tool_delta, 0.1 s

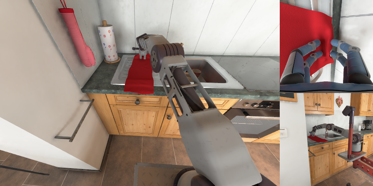R 30 373 922, 3 69 73, 4 -73 68, 26, tips 18 -23 146, 18 20 146, -18 19 145, -18 -20 146. Base. Camera 1260, 0 69 72, 100 0 0

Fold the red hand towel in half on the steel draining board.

R501498484505500500501t500500501i500501500m500502501r500499501
